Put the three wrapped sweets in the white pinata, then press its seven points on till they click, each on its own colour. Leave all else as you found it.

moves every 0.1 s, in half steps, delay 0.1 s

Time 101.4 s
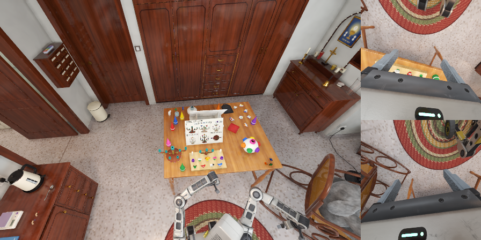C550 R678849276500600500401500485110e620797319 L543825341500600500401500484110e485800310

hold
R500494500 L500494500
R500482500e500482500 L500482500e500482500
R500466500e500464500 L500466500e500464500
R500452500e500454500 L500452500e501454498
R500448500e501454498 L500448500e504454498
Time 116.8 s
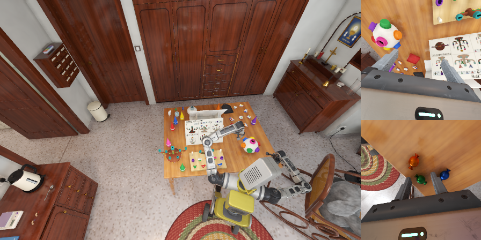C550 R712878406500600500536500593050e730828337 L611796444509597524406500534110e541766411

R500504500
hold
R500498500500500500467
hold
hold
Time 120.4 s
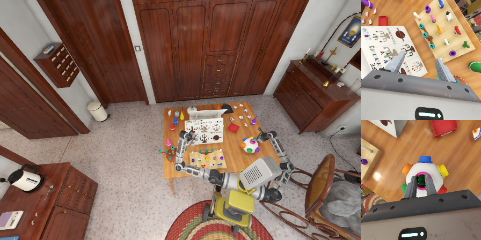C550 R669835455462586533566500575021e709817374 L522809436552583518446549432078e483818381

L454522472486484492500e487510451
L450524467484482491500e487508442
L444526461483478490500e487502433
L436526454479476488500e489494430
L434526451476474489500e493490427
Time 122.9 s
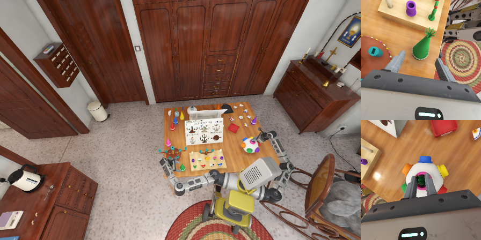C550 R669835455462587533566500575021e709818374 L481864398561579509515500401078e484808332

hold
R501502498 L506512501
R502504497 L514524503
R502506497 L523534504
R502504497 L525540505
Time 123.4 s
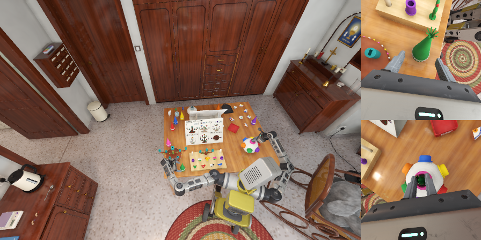C550 R669836455462586533566500575021e709818374 L483868399561579509515500401078e483809332

L523540504
R500500500 L521534503
L517526503
L511516501
L504508500
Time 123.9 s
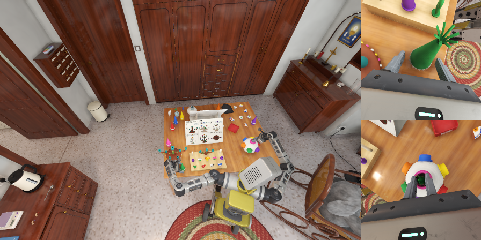C550 R669836454462587533566500575021e709818373 L488876400561579510515500401078e483811332

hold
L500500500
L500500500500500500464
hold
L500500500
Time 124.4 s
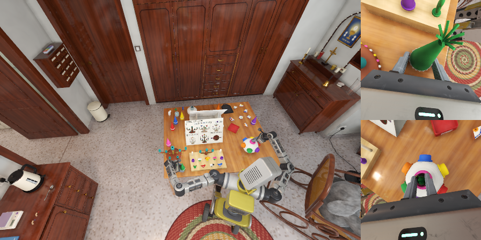C550 R669836455462587533566500575021e709818373 L489877400561579510515500401053e483811332

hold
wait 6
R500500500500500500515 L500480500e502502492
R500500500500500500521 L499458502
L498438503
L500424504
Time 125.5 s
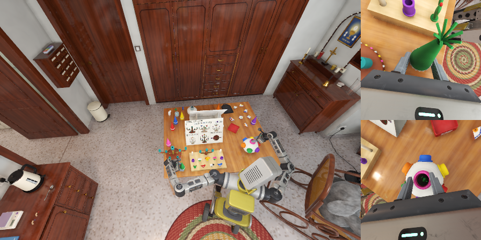C550 R669836454462587533566500575042e710817373 L488871400561579510515500401053e484811331

R503490499 L501410503
R507480495498502499500 L502402501
R520472489496506495500 L501408498
R539472481492510491505 L501422498
R561480466486514488500 L500444496
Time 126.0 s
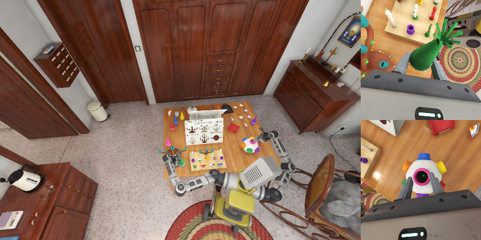C550 R672832453465588532568500574042e710815373 L488847400561579510515500401052e485804329

R579492455484518484507 L500464496
R588512447482522483500 L501482498
R591530441480522482500
R587546439478522483500
R582556441477522484500
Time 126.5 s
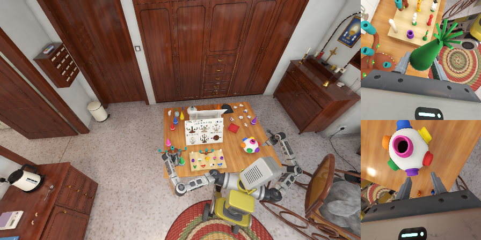C550 R696836438486597520581500558049e719812363 L489841400561579510515500401052e485801329

R577566442477520487500
R571572444481518489504
R561576450483516490500
R551578455484514491497
R538572466488512493500
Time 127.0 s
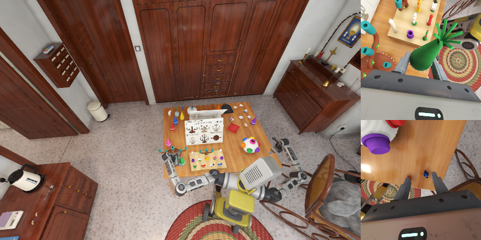C550 R713853425497600506589500545053e724817354 L489841400561579510515500401052e485801329

R527562476491508495500
R514542487495504497500
R505526496
R501512498
hold
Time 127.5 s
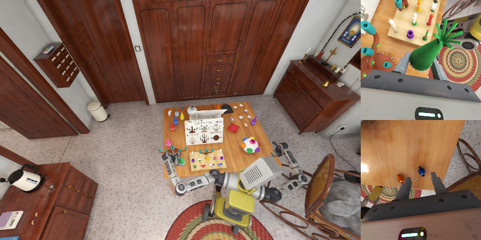C550 R717865420500600500591500541050e726822349 L489841400561579510515500401052e485801329

hold
hold
R499512502
R502526501
R502538501
R500542500
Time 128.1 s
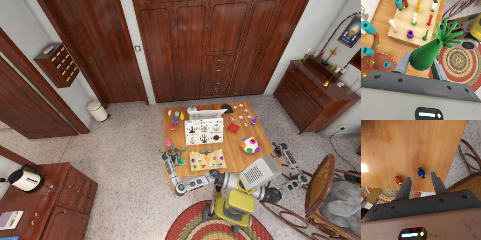C550 R718870420500600500591500541050e726824349 L489841400561579510515500401052e485801329

R500542500
R500536500
R500526500
R500516500
R500508500
